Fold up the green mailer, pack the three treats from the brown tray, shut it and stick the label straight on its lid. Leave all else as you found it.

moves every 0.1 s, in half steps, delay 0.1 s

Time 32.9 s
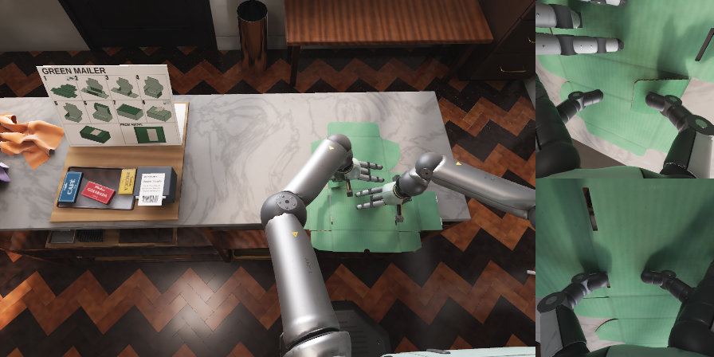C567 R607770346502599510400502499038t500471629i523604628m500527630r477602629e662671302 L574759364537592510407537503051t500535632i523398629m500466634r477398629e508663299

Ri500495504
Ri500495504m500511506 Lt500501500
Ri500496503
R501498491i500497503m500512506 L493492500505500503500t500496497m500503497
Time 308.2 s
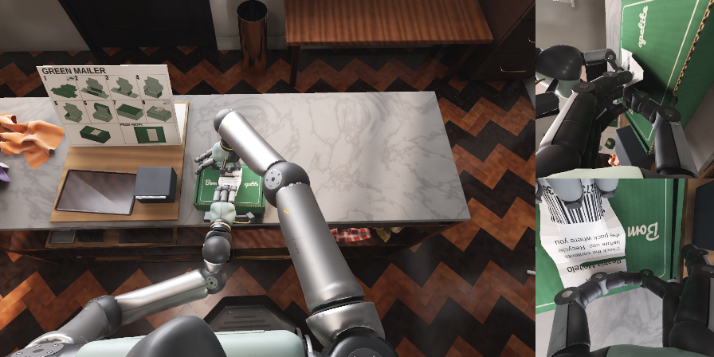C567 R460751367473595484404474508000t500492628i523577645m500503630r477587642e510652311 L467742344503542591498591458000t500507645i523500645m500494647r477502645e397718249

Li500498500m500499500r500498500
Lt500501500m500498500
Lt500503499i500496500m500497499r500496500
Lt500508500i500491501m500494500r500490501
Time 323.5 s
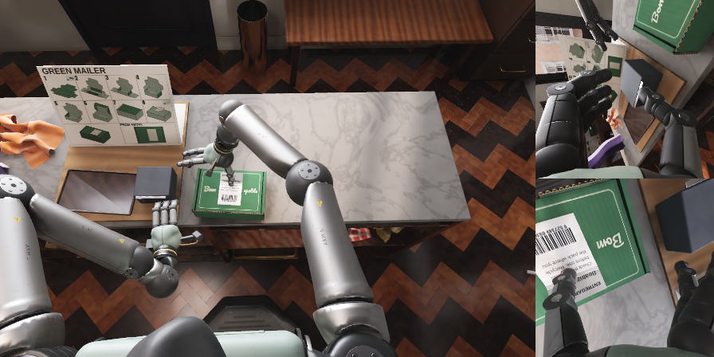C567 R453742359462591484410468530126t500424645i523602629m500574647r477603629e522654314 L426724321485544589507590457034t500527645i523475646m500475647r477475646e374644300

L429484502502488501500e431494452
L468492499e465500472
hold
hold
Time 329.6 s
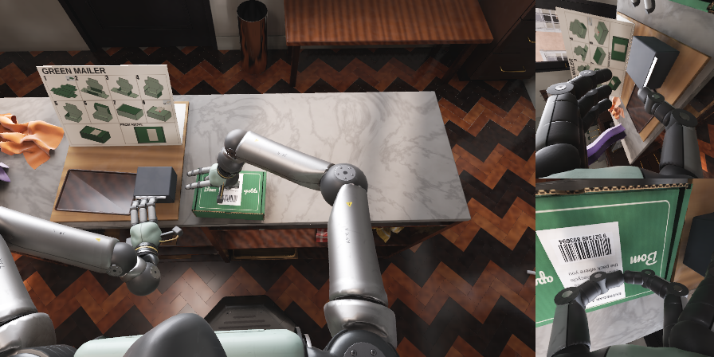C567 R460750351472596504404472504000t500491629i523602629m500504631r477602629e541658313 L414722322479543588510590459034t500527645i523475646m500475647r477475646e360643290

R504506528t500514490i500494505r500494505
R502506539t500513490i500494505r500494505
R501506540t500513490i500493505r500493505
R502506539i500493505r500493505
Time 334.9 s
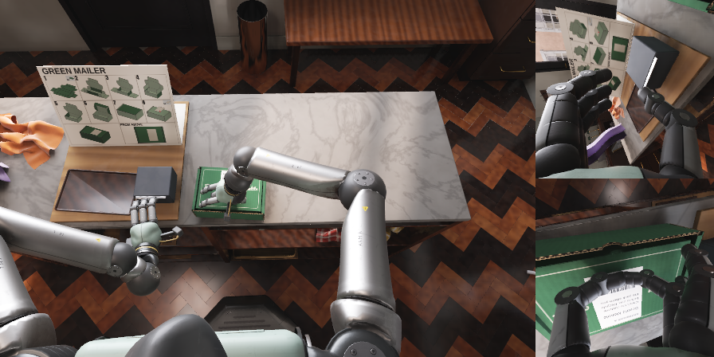C567 R466748338473596505404473503000t500493627i523577645m500504630r477578645e553658311 L414722322479543588510590459034t500527645i523475646m500475647r477476646e360643290

R568454487e568472487
R583458487
R584458488500500500500
R585458486503500499500
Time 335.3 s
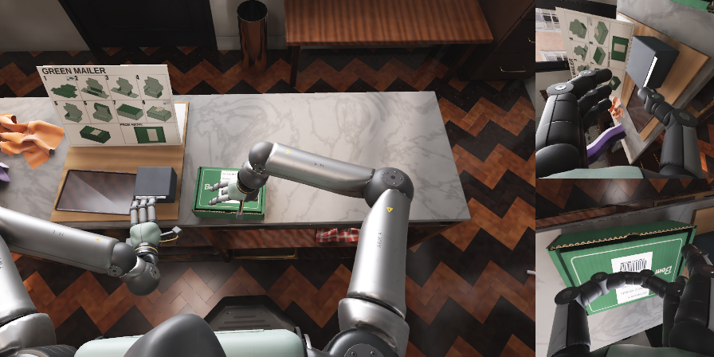C567 R478739336472596506404472503000t500493627i523577645m500504630r477578645e565654309 L414722322479543588509591459034t500527645i523475646m500475647r477475646e360643290

R582458484
R582460484
R584460485500500500500
R581460490
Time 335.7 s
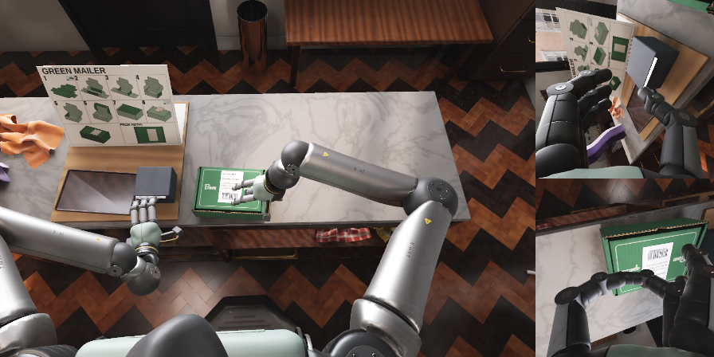C567 R496730333473596507404472503000t500493627i523577645m500504630r477578645e583648300 L415722322479543588509591459034t500527645i523475646m500475647r477475646e360643290

R577462492501500498500e556468457
R545478494e532478475
hold
R498498499
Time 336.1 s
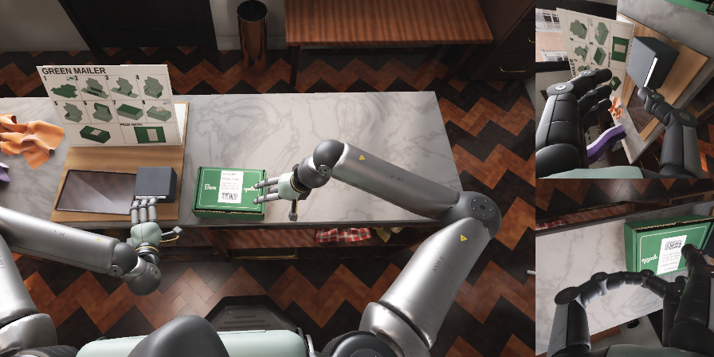C567 R511723332472596508404472502000t500493627i523577645m500504630r477578645e594643292 L415722322479542588509591459034t500527645i523475646m500475647r477475646e360643290

hold
R495500501t500512492i500501500m500479484
R473502521500500504500t500505500i500507497m500489496r500506497
R449504542499500506500t500482514i500517491m500513510r500514492
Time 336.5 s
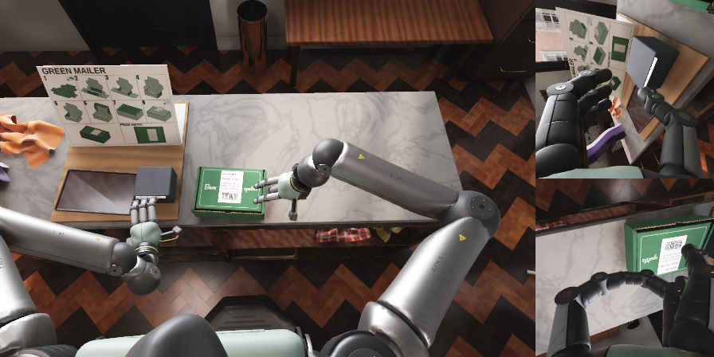C567 R510723333473596508404472502000t500493627i523578645m500504630r477578645e592643293 L415722322479543588509591459034t500527645i523475646m500475647r477475646e360643290

R434508551499500506500t500467516i500519488m500536516r500519489
R432510550499500506500t500465514i500517488m500536513r500517489
R435510547499500506500i500512491m500531508r500513490
R440510546500498507500
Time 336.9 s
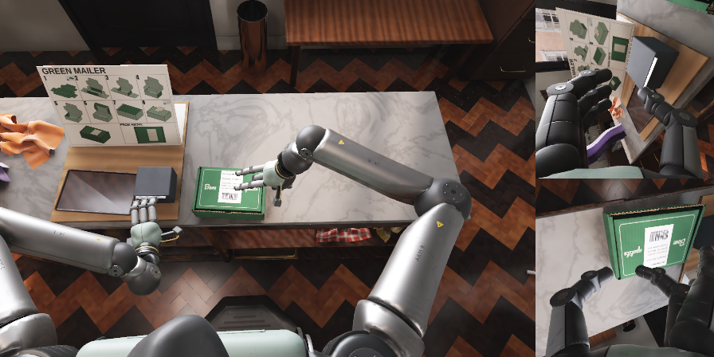C567 R498725343468595506405468503041t500470642i523595635m500529645r477596635e583645301 L415722322479543588509590458034t500527645i523475646m500475647r477476646e360643290

R442508549499500509500i500504497
R444508550500500507500r500503498
R454518542500500504500
R465528531t500499500r500504496
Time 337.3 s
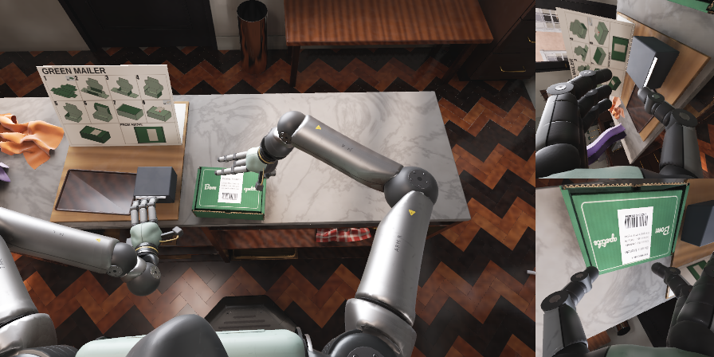C567 R485727354463593505407463503071t500455645i523603629m500543647r477599633e570648308 L415722322479543588509591459034t500527645i523475646m500475647r477475646e360643290

R468532525t500499500
R468532523r500502498
R468530523
R469530521
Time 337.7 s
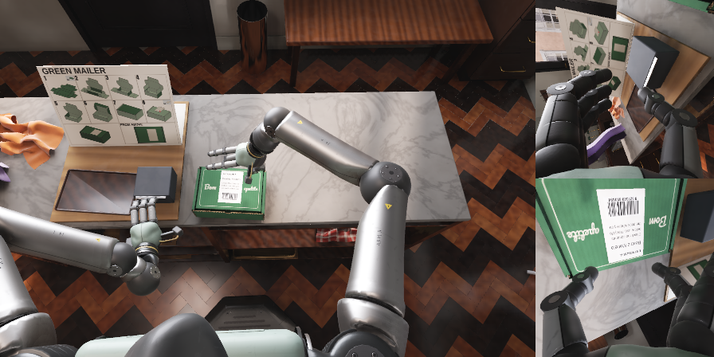C567 R477734361463593504407462503071t500455645i523603629m500544647r477602629e559651311 L414722322479543588509590459034t500527645i523475646m500475647r477475646e360643290

R478536513
R491538504e476514502
R500530500
R505520496
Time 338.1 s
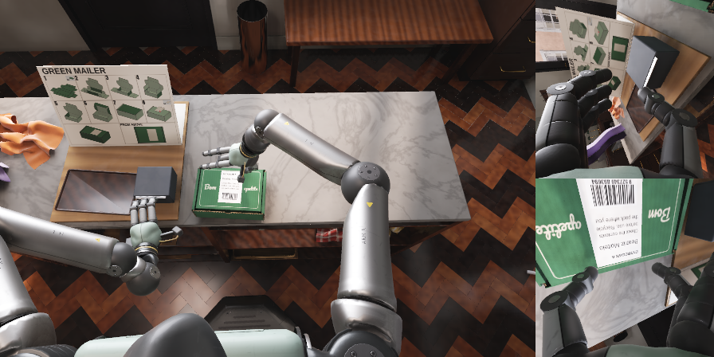C567 R472742365463593504407462503071t500455645i523603629m500544647r477603629e551655313 L414722322479543588510590458034t500527645i523475646m500475647r477476646e360643290

R505516491
R502514489
R501514487t500496500
R501514482t500495501
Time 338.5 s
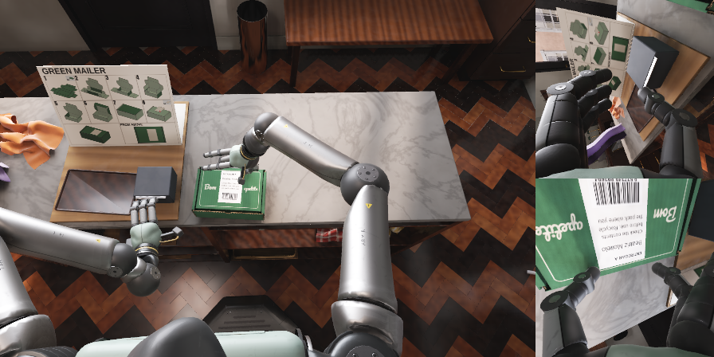C567 R472744365463593505407463502069t500457645i523603629m500544647r477603629e551655312 L415722321479542588509591459034t500527645i523475646m500475647r477476646e360643290

R501514479t500494501
R499514478t500493501
Rt500492501
R500514488t500492501
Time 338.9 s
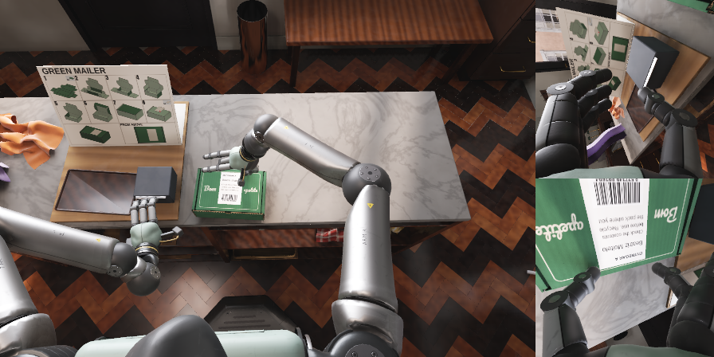C567 R472744363464593506407464502068t500458644i523603629m500544647r477603629e552655312 L415722322479542588509591459034t500527645i523475646m500475647r477475646e360643290

Rt500491501
Rt500490501
R502512489
R503500495t500490500
R508482498t500490500
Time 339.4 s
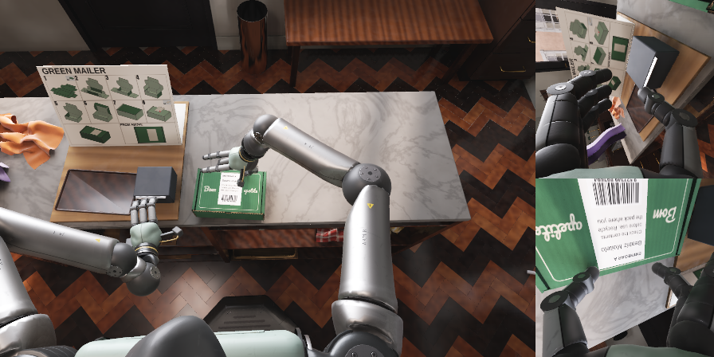C567 R472743363464593506407464502070t500456645i523603629m500544647r477603629e552655312 L414722322479542588510591459034t500527645i523475646m500475647r477475646e360643290

R519454495t500491500
R533430485t500501500
R555436467501500498500t500505500
R570456453500500496500t500506500
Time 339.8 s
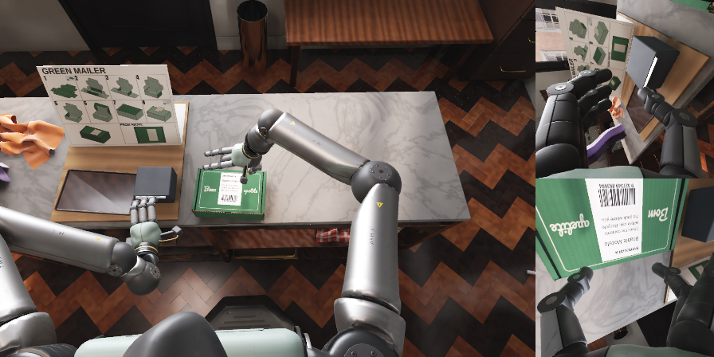C567 R476735362463593505407463503078t500448645i523603629m500544647r477603629e558651311 L414722322479543588510590459034t500527645i523475646m500475647r477475646e360643290

R579462450500500496500e579474470
R583464447501500494500t500503500
R581466446501500494500
R580464448500500496500
